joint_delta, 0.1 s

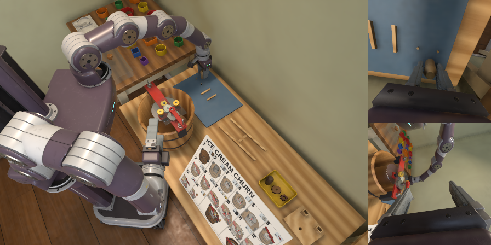R joints 14 28 46 102 -107 -91 94, 330 -35 391, -6 100 0, 0 0 100, 94. L joints 41 87 13 41 0 39 -3, 446 521 42, 0 0 -100, -62 79 0, 34. Torso joints 824. Base. Camera 504 -405 1078, -11 50 -86, 99 9 -8

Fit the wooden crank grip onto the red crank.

L501503498497500503499466 B500500500
